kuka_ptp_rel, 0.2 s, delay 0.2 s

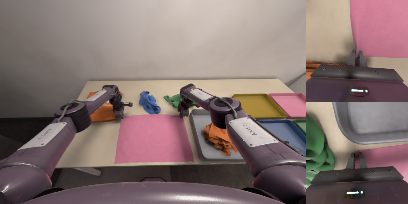R joints 69 9 -112 24 -59 13 22, 605 -224 14, 0 0 -100, -100 0 0, 12. L joints 64 14 -86 24 -66 -8 8, 595 241 14, -1 0 -100, -100 -1 1, 10. Torso joints 842. Base. Head 0 50. Camera 134 0 754, 64 0 -77, 0 -100 0

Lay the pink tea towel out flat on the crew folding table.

R: PTP_REL {A1 0.07, A2 0.52, A3 0.27, A4 0.91, A5 -0.03, A6 -0.45, A7 0.15}
R: GRIP(0.0)
L: PTP_REL {A1 -0.13, A2 0.01, A3 0.09, A4 -0.08, A5 0.06, A6 0.14, A7 -0.06}
L: GRIP(0.0)
